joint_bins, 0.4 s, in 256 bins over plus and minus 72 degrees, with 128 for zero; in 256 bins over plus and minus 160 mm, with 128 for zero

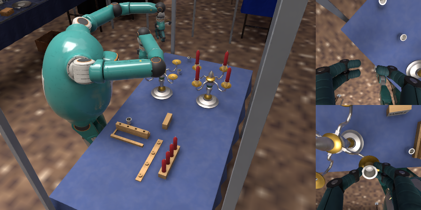R joints 91 33 -67 109 -89 95 43, 350 9 987, 0 0 -100, -62 -78 0, 19, tips 0 -17 145, 12 19 146, -12 18 146. L joints 76 65 -60 69 -91 92 -63, 545 389 966, 0 0 -100, 12 -99 1, 30, tips 0 24 129, 12 -23 130, -12 -23 130. Torso joints 487. Base. Camera 98 -1309 1883, 18 73 -66, 97 -25 -2

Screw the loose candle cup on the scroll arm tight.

127 128 129 128 127 129 211 8 128 128 128 128 128 128 128 128 128 128 128 128 128 128 128 128 61 128 128 128 128 128 128 128 128 128 128 128 128 128
